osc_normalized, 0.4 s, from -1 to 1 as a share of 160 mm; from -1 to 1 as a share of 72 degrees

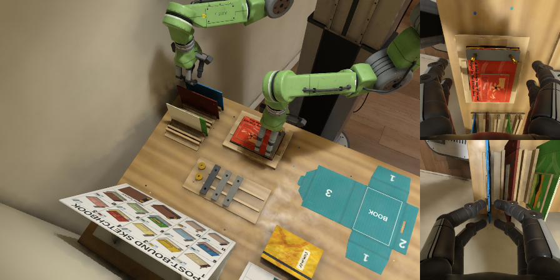R 355 -312 142, 0 0 -100, 98 21 0, 12, tips 19 -14 146, 18 14 145, -18 14 145, -18 -14 145. L 333 12 77, 0 0 -100, 98 22 0, 126, tips 18 74 146, 18 -74 147, -18 -74 146, -18 74 147. Base. Camera 779 252 1014, -28 -36 -89, -66 75 -9

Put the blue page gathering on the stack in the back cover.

[0.001, -0.015, -0.164, 0.002, -0.005, 0.001, 0.79, 0.000, -0.011, 0.011, 0.000, 0.017, 0.012, 0.000, 0.012, 0.012, 0.000, -0.012, 0.012, 0.009, -0.016, 0.084, 0.000, 0.000, 0.000, -1.00, 0.000, 0.000, 0.000, 0.000, 0.000, 0.000, 0.000, 0.000, 0.000, 0.000, 0.000, 0.000, 0.000, 0.000, 0.000]
